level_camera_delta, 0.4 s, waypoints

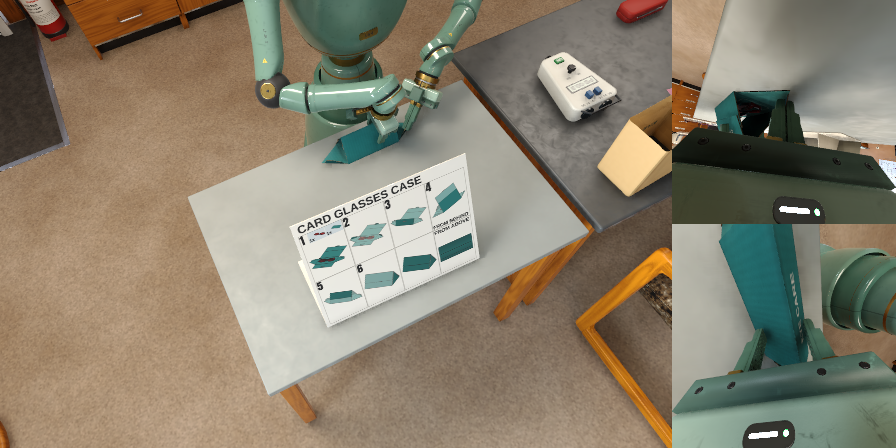R 47 1157 920, -11 97 22, -45 -24 86, 52. L 140 1184 956, -37 73 -57, 84 0 -55, 0. Base. Camera 1201, -5 88 47, 100 6 0

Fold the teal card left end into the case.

R501504497500500501499 L500507501502500499499 B500500500
